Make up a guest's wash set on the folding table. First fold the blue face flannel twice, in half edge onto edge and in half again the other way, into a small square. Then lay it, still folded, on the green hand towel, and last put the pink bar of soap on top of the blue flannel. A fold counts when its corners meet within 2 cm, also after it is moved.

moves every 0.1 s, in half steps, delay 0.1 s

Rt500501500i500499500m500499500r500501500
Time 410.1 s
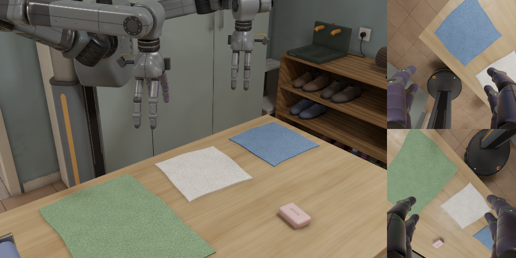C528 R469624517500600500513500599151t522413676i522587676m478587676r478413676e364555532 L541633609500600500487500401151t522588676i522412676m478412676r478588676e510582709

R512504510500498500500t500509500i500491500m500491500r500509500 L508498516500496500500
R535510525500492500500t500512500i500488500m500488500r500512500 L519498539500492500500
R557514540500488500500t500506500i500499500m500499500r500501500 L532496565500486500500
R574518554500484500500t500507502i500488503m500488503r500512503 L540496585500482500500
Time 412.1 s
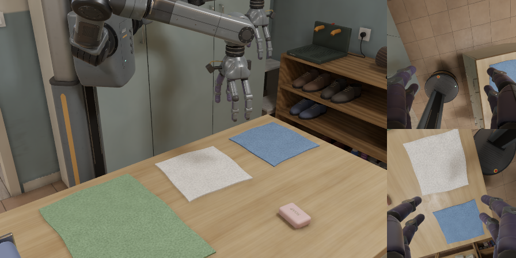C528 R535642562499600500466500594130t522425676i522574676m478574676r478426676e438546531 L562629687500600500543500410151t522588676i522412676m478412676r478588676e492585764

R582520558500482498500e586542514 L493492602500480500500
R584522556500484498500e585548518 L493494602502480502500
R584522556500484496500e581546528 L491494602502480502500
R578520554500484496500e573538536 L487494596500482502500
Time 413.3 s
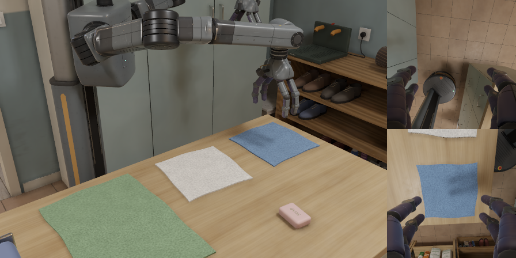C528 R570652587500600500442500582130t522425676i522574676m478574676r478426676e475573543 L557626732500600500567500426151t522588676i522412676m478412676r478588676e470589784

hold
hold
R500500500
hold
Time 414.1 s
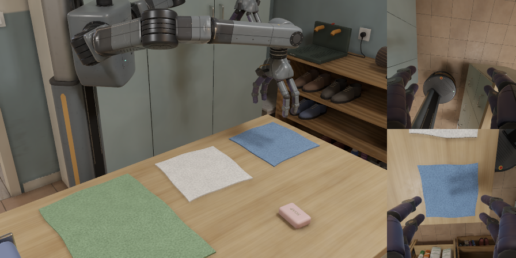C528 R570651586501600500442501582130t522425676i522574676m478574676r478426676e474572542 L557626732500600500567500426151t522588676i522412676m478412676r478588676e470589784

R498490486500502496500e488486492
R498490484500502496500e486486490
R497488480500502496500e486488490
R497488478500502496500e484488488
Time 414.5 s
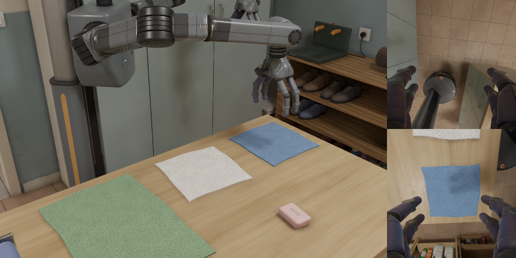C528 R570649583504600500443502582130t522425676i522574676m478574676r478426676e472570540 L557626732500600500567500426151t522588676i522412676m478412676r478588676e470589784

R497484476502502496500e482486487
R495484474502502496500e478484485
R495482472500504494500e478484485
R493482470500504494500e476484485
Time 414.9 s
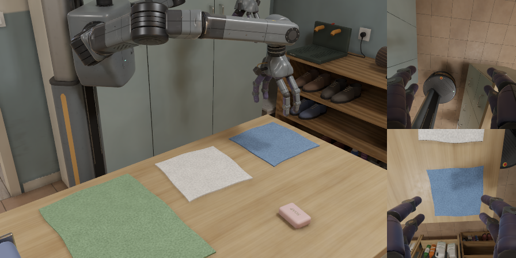C528 R569646577508600500445504584130t522425676i522574676m478574676r478426676e466566537 L557626732500600500567500426151t522588676i522412676m478412676r478588676e470589784

R493482468502504494500e472484483
R491482468502504494500e469484481
R489480466502504492500e469484481
R487480466502504492500e465484481
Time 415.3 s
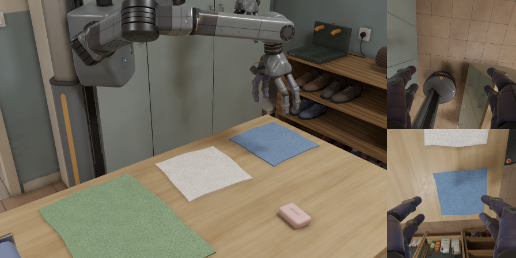C528 R568641570514599501448506585130t522425676i522574676m478574676r478426676e460563532 L557626732500600500567500426151t522588676i522412676m478412676r478588676e470589784

R485480466504504492500e463486479
R485480468504504492500e461486479 L500498500
R483480466504506492500e461486481
R483482466506506492500e457490479
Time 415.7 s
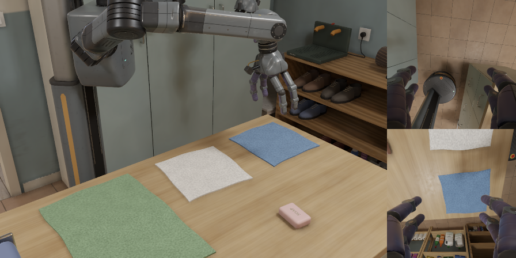C528 R565638563519598503451507587130t522425676i522574676m478574676r478426676e453560529 L557626732500600500567500426151t522588676i522412676m478412676r478588676e470589784

R481482469508506492500e457492479
R479484471508506492500e455494479
R477484475508504492500e453496477
R475486479510504492500e451500477
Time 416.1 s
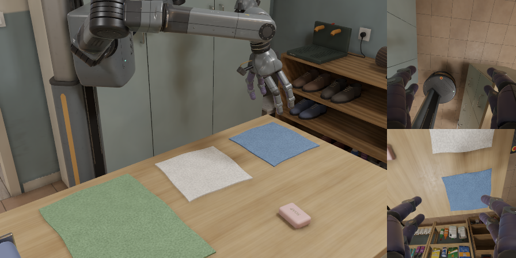C528 R561634557526596507456506589130t522425676i522574676m478574676r478426676e443558524 L557626732500600500567500426151t522588676i522412676m478412676r478588676e470589784

R475488481512506490500e449500479
R476490485512506490500e449506479
R476490489512504490500e451510479
R476492493514504490500e451514479
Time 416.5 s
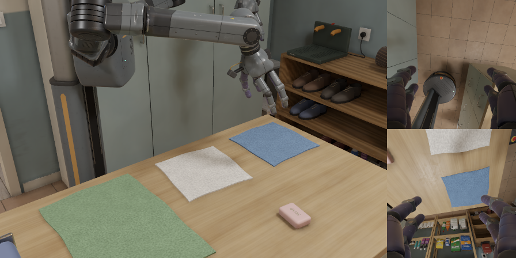C528 R555631553535592515460501592130t522425676i522574676m478574676r478426676e429560518 L557626732500600500567500426151t522588676i522412676m478412676r478588676e470589784

R476492499516504490500e451516479
R476494503516504490500e453522479
R474496505516504492500e453524481
R474500507518504491500e456528483
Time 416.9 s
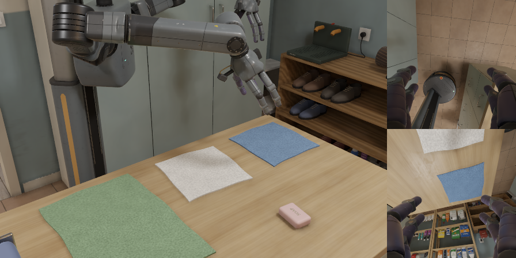C528 R550629554543587524463493592130t522425676i522574676m478574676r478426676e418564514 L557626732500600500567500426151t522588676i522412676m478412676r478588676e470589784

R476504507518504493500e460532483
R476508505516506496500e464536483
R476512501516506498500e466538485
R476518499516506500500e468540487
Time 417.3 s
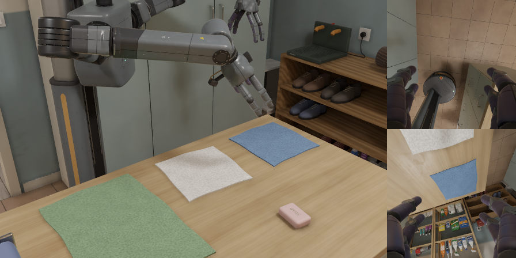C528 R545631555548581533466483592130t522425676i522574676m478574676r478426676e409572510 L557626732500600500567500426151t522588676i522412676m478412676r478588676e470589784

R478522493516508502500e472546487
R482524487514508504500
R485528482512508506500
R487532478512508508500e490546492
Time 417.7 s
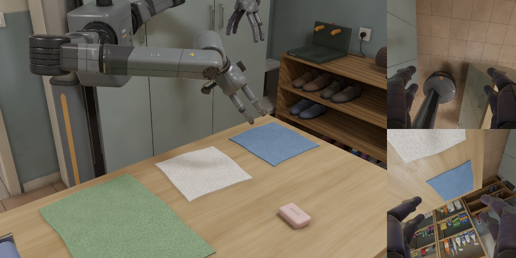C528 R541636553549578539472472592130t522425676i522574676m478574676r478426676e404582508 L557626732500600500567500426151t522588676i522412676m478412676r478588676e470589784

R491532476510506506500e492554492
R497532476508504506500e496556492
R501530480508504506500e504554494
R504532484508502506500e510552496
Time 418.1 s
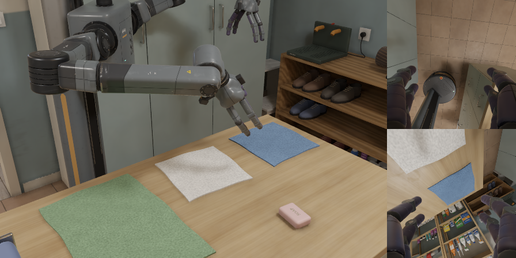C528 R540642548548577543477464590130t522425676i522574676m478574676r478426676e403591506 L557626732500600500567500426151t522588676i522412676m478412676r478588676e470589784

R510532490506500506500e514554498
R512532494506500506500e520550497
R514532500506498506500e524548501
R516530508504496504500e530546503
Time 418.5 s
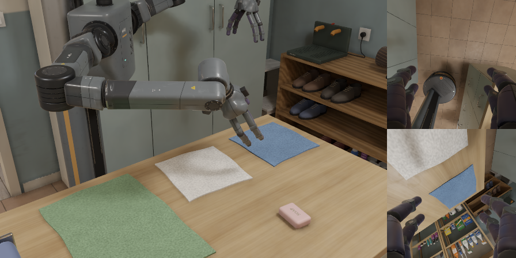C528 R542650547544576548478457588130t522425676i522574676m478574676r478426676e407606506 L557626732500600500567500426151t522588676i522412676m478412676r478588676e470589784

R520530515504494504500e536542505
R521530521502494506500e542538507
R523526525502492506500e544534509
R523524531500490506500e544526509
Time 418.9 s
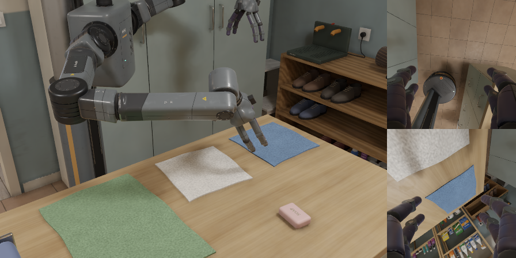C528 R546656550539577551476455586130t522425676i522574676m478574676r478426676e414612507 L557626732500600500567500426151t522588676i522412676m478412676r478588676e470589784

R523524533498490506500e546524511
R523520537498490506500e550520513
R523518539498490506500e548512513
R523514541496488506500e550510515
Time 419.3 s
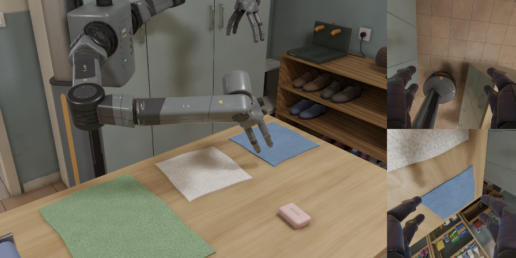C528 R552661559530579554471454584130t522425676i522574676m478574676r478426676e427619510 L557626732500600500567500426151t522588676i522412676m478412676r478588676e470589784

R523512541494488504500e554508516
R523510541492488504500e552502517
R521508539490488504500e550496517
R521504539490488504500e553492519
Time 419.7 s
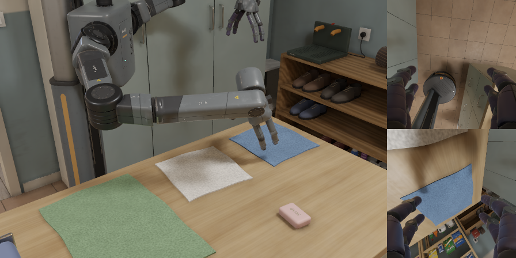C528 R557664568521582552464457583130t522425676i522574676m478574676r478426676e439619514 L557626732500600500567500426151t522588676i522412676m478412676r478588676e470589784

R521502537490488504500e553490521
R521498533488488504500e551486521
R519498531488488504500e547484521
R519496531486488504500e545484523
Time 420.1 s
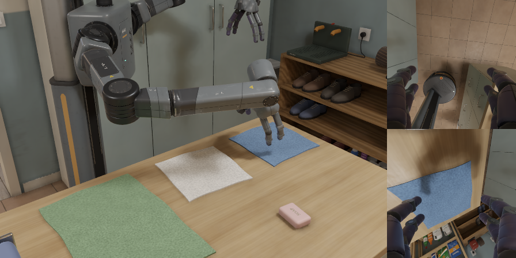C528 R561664575514587548459462582130t522425676i522574676m478574676r478426676e447617517 L557626732500600500567500426151t522588676i522412676m478412676r478588676e470589784

R517494528486490502500e543478521
R517492524486490502500e541474521
R517490520486492502500e537476521
R515488520484492502500e533476521
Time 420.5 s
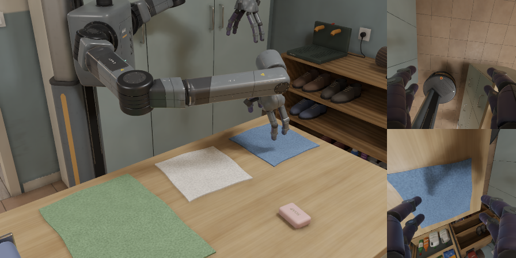C528 R565663581508592538452470582130t522425676i522574676m478574676r478426676e459612523 L557626732500600500567500426151t522588676i522412676m478412676r478588676e470589784

R512488516484492502500e533472521
R514488514484492500500e531472521
R512488510484494500500e527472519
R510488510486494502500e527474521
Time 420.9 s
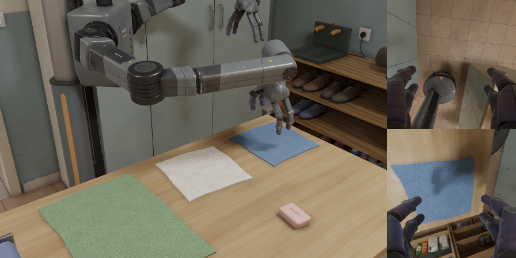C528 R568661583505596527448479583130t522425676i522574676m478574676r478426676e466606527 L557626732500600500567500426151t522588676i522412676m478412676r478588676e470589784

R510488508486494502500e525476521
R510488508486494500500e523474519
R508488506486494500500e521474517
R508488504486496502500e517474518
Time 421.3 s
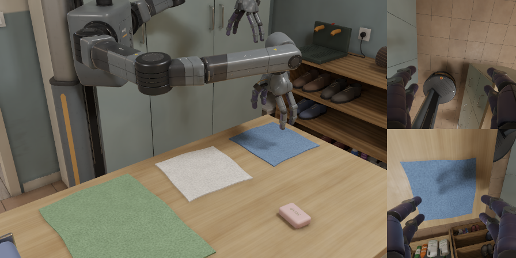C528 R570658584502598517444487582130t522425676i522574676m478574676r478426676e471600532 L557626732500600500567500426151t522588676i522412676m478412676r478588676e470589784

R506490504488496502500e517476518 Le498496500
R506490502488496500500e510478514
R506490500488496500500e512480516
R504490500490498500500e512484514
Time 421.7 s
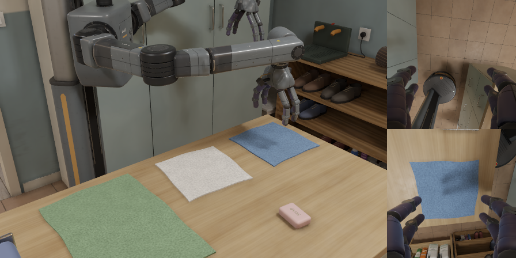C528 R571656584501600508442494581130t522425676i522574676m478574676r478426676e474595535 L557626732500600500567500426151t522588676i522412676m478412676r478588676e470588784

R504494500492498500500e508486512 Le504510500
R504494498492498500500e506484510
R504492498494498500500
R502494500494498500500
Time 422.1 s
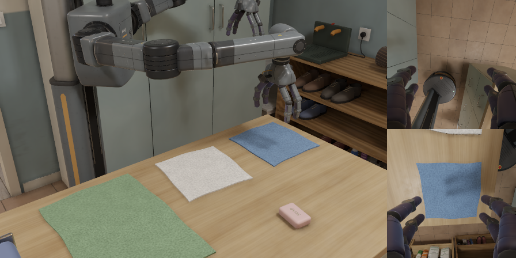C528 R572654584500600503441498581130t522425676i522574676m478574676r478426676e476592538 L557626732500600500567500426151t522588676i522412676m478412676r478588676e470589784

R500496498
R500496498498500500500
R500498498498500500500
hold
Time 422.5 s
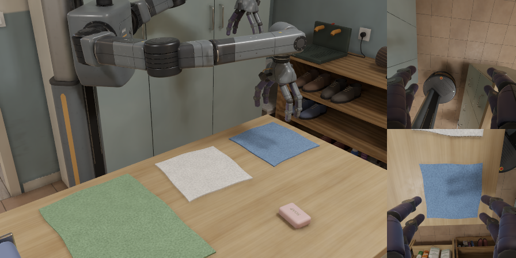C528 R572654584500600500440500580130t522425676i522574676m478574676r478426676e476591538 L557626732500600500567500426151t522588676i522412676m478412676r478588676e470589784

hold
R500522500t500510500i500492500m500492500r500508500
R500550500t500515500i500487500m500487500r500512500
R500572500t500512500i500487500m500487500r500512500
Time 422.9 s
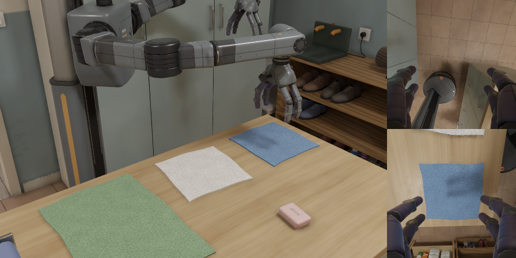C528 R572657584500600500440500580120t522431676i522570676m478570676r478430676e476592538 L557626732500600500567500426151t522588676i522412676m478412676r478588676e470589784

R500582500500502500500i500494500m500494500r500505500
R500586500t500497500
R500580500t500500501i500486501m500486501r500514501e502524502
R498564500t500498500i500498500m500498500r500502500
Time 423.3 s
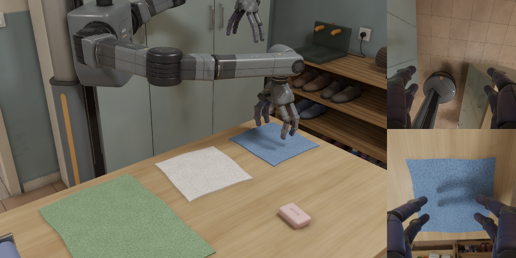C528 R572675584500600500441500581104t522437676i522561676m478561676r478438676e477599539 L557626732500600500567500426151t522588676i522412676m478412676r478588676e470589784

R500544500t500504500i500494500m500494500r500506500
R500524500t500503500i500505500m500505500r500495500
Rt500502500i500504500m500504500
hold
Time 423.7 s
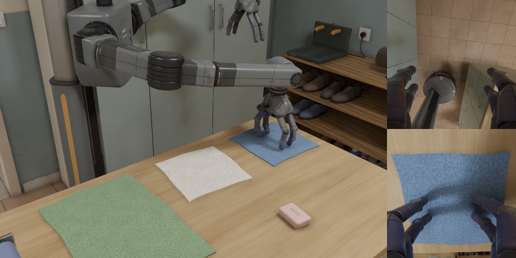C528 R572684584500600500441500581098t522440676i522558676m478558676r478442676e477602539 L557626732500600500567500426151t522588676i522412676m478412676r478588676e470589784

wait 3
R500500500
R498502500
hold
R500502500
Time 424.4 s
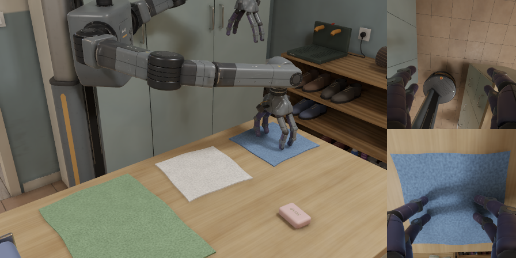C528 R572684584500600500441500581099t522440676i522559676m478559676r478440676e477602539 L557626732500600500567500426151t522588676i522412676m478412676r478588676e470589784

R500502500
R500504500
hold
hold
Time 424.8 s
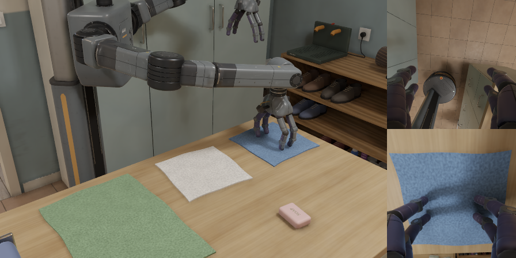C528 R572685584500600500441500581100t522440676i522559676m478559676r478440676e477603539 L557626732500600500567500426151t522588676i522412676m478412676r478588676e470589784

R494502508
R485504520
R473504535
R463502547r500501499
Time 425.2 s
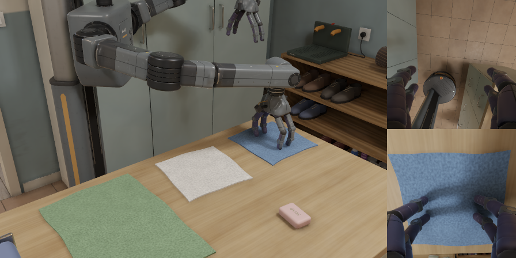C528 R569685588500600500441500581099t522440676i522559676m478559676r478439676e477602539 L557626732500600500567500426151t522588676i522412676m478412676r478588676e470589784

R457504551i500501500
R457504553
R461504549500498502500r500501500
R469506541t500500499i500502500
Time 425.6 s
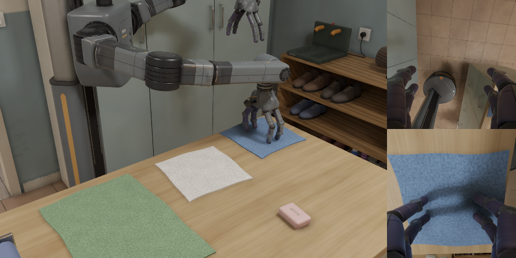C528 R561685599500600500441500580099t522440676i522558676m478559676r478440675e476602538 L557626732500600500567500426151t522588676i522412676m478412676r478588676e470589784

R479506529m500501500
R488504512
Rt500501500i500503500
hold
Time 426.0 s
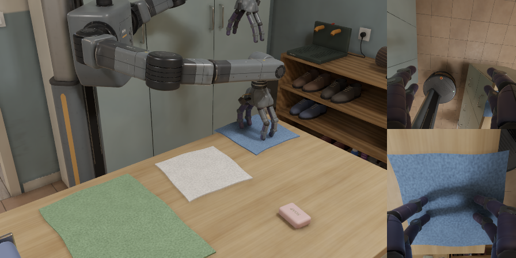C528 R558685603500600500440500580099t522440675i522559676m478559676r478440675e476602538 L557626732500600500567500426151t522588676i522412676m478412676r478588676e470589784

Rr500501501
hold
R494490504496500496500m500501500
R488466514486500490500
R479454529478500485500t500508500i500491500m500492500r500508500
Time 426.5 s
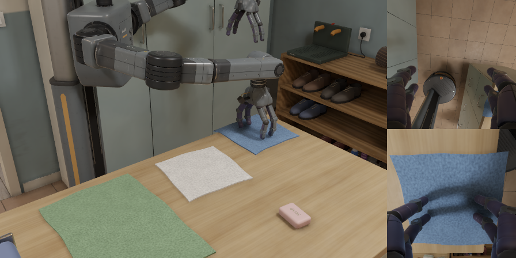C528 R557682604503600495440506580101t522441676i522561676m478560676r478441676e476600538 L557626732500600500567500426151t522588676i522412676m478412676r478588676e470590784

R469460541475500481500t500512500i500488500m500488500r500511500
R461472549473500479500i500488500m500488500r500511499
R461482553471500479500t500507500i500488500m500488500r500511500
R461492551471500481500t500511500i500488500m500488500r500512500
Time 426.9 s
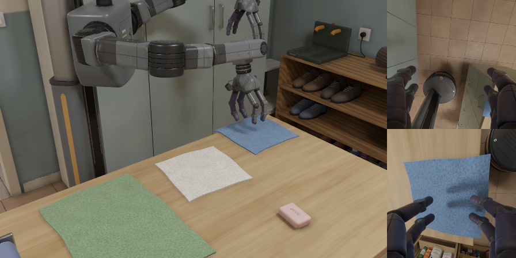C528 R550675614519595476443531576075t522453676i522547676m478547676r478453676e480592543 L557626732500600500567500426151t522588676i522412676m478412676r478588676e470589784

R461498551471500481500t500511500i500488500m500488500r500512500
R461504549471500481500t500511500i500489500m500495500r500511500
R465506547473500481500t500504500i500495500m500495500r500505500
R467512543473500481500t500501500i500499500m500499500r500501500e534488583
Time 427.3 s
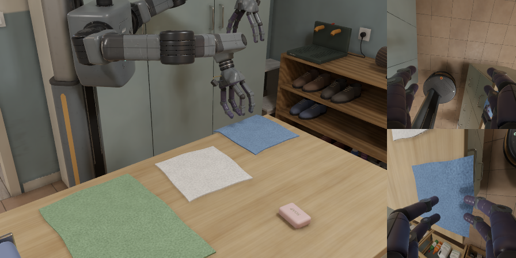C528 R542675624532584456450554567050t522465676i522534676m478537676r478466676e488588557 L557626732500600500567500426151t522588676i522412676m478412676r478588676e470589784

R469516539471500479500t500511498i500484496m500482496r500516496
R473520535473500479500t500502500i500498500m500497500r500502500
R477524533473500481500t500507499i500489498m500489498r500511498
R481524527476500483500t500496501i500506502m500506502r500493502e518510586
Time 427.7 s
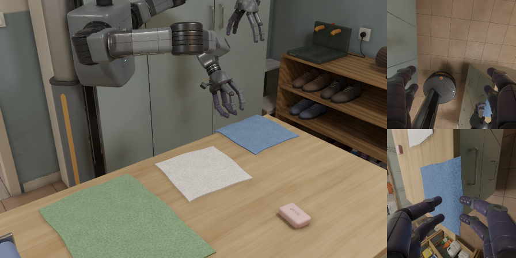C528 R537679632544567440460574554037t522470675i522527675m478528675r478473675e494588576 L557626732500600500567500426151t522588676i522412676m478412676r478588676e470589784

R485522520482500485500m500505501e510494578
R488514512490500490500r500493501e504488556
R494506504
R500500498500500500500
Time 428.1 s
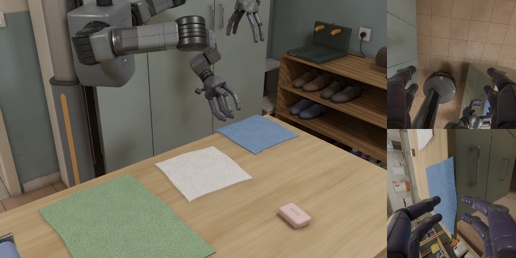C528 R535682635549557434466582546045t522468676i522532676m478532676r478468676e495587588 L557626732500600500567500426151t522588676i522412676m478412676r478588676e470590784

Ri500501500
hold
hold
R506518494
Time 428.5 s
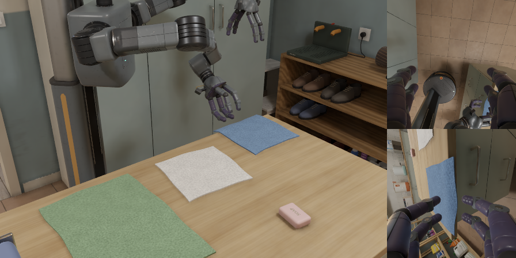C528 R535682634549557434466582546045t522468676i522532676m478532676r478467676e495587588 L557626732500600500567500426151t522588676i522412676m478412676r478588676e470589784

R512538484
R519540471
R525532467
R525516465
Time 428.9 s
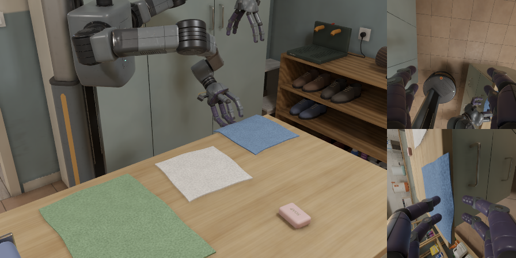C528 R539690629549557434466582546046t522468676i522532676m478532676r478467676e496591586 L557626732500600500567500426151t522588676i522412676m478412676r478588676e470589784

R523502469t500504500i500495500m500496500r500504500
R513496482m500495500r500505500
R502496496t500505500i500495500m500495500
R498496502t500504500i500495500m500495500r500505500
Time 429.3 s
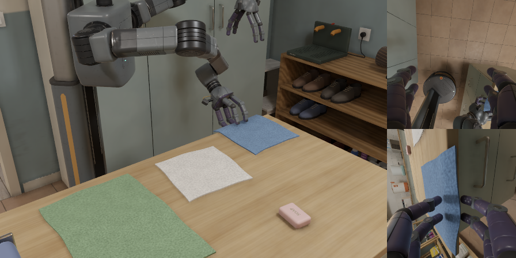C528 R542690625549558435466582546037t522472676i522528676m478528676r478472676e495590583 L557626732500600500567500426151t522588676i522412676m478412676r478588676e470589784

R498494502t500504500i500495500m500495500r500505500
R498494502t500504500i500495500m500495500r500505500
R496494502t500504500i500495500m500495500r500505500
R496496502t500504500i500495500m500495500r500505500
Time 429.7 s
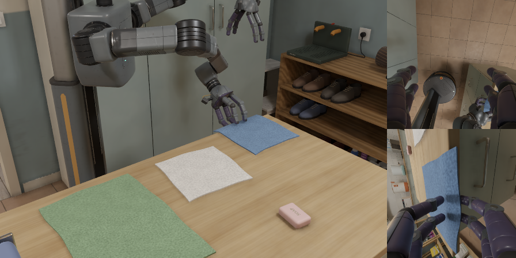C528 R542689625549558435466582546027t522476676i522523676m478523676r478477676e495589583 L557626732500600500567500426151t522588676i522412676m478412676r478588676e470589784

R498496502t500504500i500495500m500495500r500505500
R498494502t500504500i500495500m500495500r500505500
Rt500504500i500495500m500495500r500505500
R498496502t500504500i500495500m500495500r500505500
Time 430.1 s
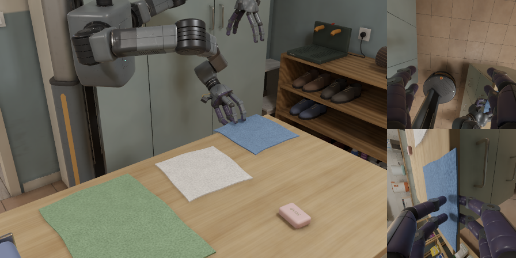C528 R541688626549558435466582546016t522482676i522517676m478517676r478482676e495589583 L557626732500600500567500426151t522588676i522412676m478412676r478588676e470589784

R500496502t500504500i500494500m500495500r500505500
Rt500504500i500494500m500495500r500505500
R500496498t500504500i500494500m500495500r500505500
R502488494504500504500t500504500i500494500m500495500r500505500
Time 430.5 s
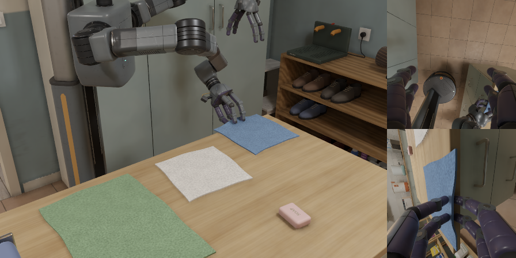C528 R541687626549558435466582546003t522487676i522510676m478511676r478488676e495589583 L557626732500600500567500426151t522588676i522412676m478412676r478588676e470589784

R508478490510500510500t500505500i500494500m500494500r500506500
R513466482518500515500t500506500i500493499m500493499r500507499
R515458476525500519500t500504500i500497499m500492499r500508499
R519456473529500519500t500506498i500491497m500492497r500508497
